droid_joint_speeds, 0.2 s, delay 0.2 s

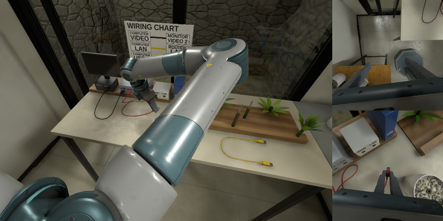R joints 107 35 -115 111 -100 82 -55, 618 -233 863, 23 -26 -94, -76 -65 0, 15. L joints -5 128 20 124 129 -79 39, 403 382 1086, 0 0 -100, 0 -100 0, 128. Torso joints 604. Base. Camera 46 -344 1397, 72 7 -69, 9 -100 0

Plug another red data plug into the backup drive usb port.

[0.05, 0.42, -0.09, -0.06, -0.06, -0.48, -1.48, 1.00, 0.00, 0.00, 0.00, 0.00, 0.00, 0.00, 0.00, 0.00, -0.002, 0.000, 0.000, 0.00]
